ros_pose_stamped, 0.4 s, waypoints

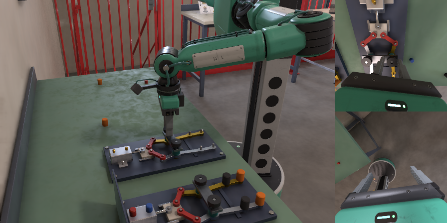R 456 -321 1144, -1 0 -100, -9 -100 0, 110. L 425 616 928, 0 0 -100, 7 -100 0, 37. Base. Camera 472 1393 1397, -5 -88 -47, -100 6 0
right_pose: {position: {x: 0.4558, y: -0.3209, z: 1.1436}, orientation: {x: -0.999, y: 0.045, z: 0.003, w: 0.001}}
right_gripper: {position: 0.1100}
left_pose: {position: {x: 0.4248, y: 0.6158, z: 0.9281}, orientation: {x: 0.999, y: 0.036, z: -0.002, w: 0.001}}
left_gripper: {position: 0.0373}
base: {forward: 0.0000, left: 0.0000, turn_left: 0.000}

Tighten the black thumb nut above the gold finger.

right_pose: {position: {x: 0.4558, y: -0.3210, z: 1.1436}, orientation: {x: -0.999, y: 0.045, z: 0.003, w: 0.001}}
left_pose: {position: {x: 0.4250, y: 0.6151, z: 0.9281}, orientation: {x: 0.935, y: 0.355, z: -0.002, w: 0.002}}
base: {forward: 0.0000, left: -0.0001, turn_left: 0.000}
